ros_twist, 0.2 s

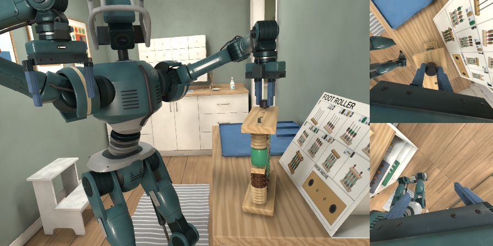R 259 -326 345, 0 0 -100, 0 -100 0, 110. L 505 174 265, 0 0 -100, 99 -12 0, 29. Base. Camera 841 -560 408, -66 71 -25, 74 67 -7

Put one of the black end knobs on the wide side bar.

right_twist: {linear: {x: 0.000, y: 0.000, z: 0.000}, angular: {x: 0.00, y: 0.00, z: 0.00}}
right_gripper: {position: 0.110}
left_twist: {linear: {x: 0.000, y: 0.000, z: 0.000}, angular: {x: 0.00, y: 0.00, z: -1.71}}
left_gripper: {position: 0.000}
cmd_vel: {linear: {x: 0.000, y: 0.000}, angular: {z: 0.00}}
